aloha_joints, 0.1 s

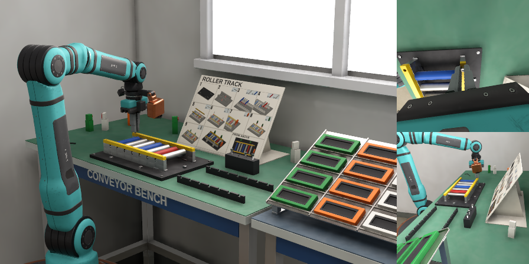R joints -37 -13 118 0 74 100, 424 275 901, 0 1 -100, 89 46 1, 8. Base. Camera -496 -1936 1508, 46 85 -25, 88 -48 -1
[-0.646, -0.225, 2.068, 0.004, 1.289, 1.742, 0.07, 0.000, 0.000, 0.000]

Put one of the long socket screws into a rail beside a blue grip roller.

[-0.648, -0.221, 2.067, -0.003, 1.295, 2.349, 0.00, 0.000, 0.000, 0.000]
